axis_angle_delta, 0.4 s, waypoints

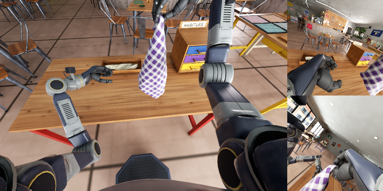R 532 -102 514, -11 66 -75, -12 73 67, 0, tips 16 47 121, 20 56 124, 4 54 124, -13 52 122, -28 54 109. L 542 133 251, 8 -85 -53, -99 0 -14, 40, tips 15 -19 124, 21 -74 125, 4 -74 125, -13 -74 122, -27 -76 109. Base. Head -6 54. Camera 107 -7 664, 58 -6 -81, -10 -100 0

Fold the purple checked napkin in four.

right position: -0.2 0.1 0.0; rotation: 0.60 0.10 0.80 0.9; thumb: 0.3 1.9 -1.0; index: -0.1 -1.4 -0.6; middle: 0.1 -0.6 -0.2; ring: 0.0 0.1 0.0; little: 0.0 0.1 0.0
left position: 0.0 0.0 -0.1; rotation: -0.58 0.52 -0.63 1.2; gripper: 4.1; thumb: 0.0 0.0 0.0; index: 0.0 -0.1 0.0; middle: 0.0 0.0 0.0; ring: 0.0 0.0 0.0; little: 0.0 0.0 0.0
base: 0.0 0.0 0.0
